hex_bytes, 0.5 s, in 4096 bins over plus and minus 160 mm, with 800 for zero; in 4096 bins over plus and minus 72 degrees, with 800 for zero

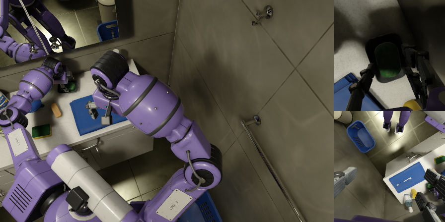R -98 732 360, 0 100 0, -93 0 38, 128. L -506 1306 854, -3 98 20, -8 -20 98, 64. Camera 1368, 6 88 47, 100 -7 0

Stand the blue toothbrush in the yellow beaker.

8008008008008008000006103CF6217DC8037E1A6F
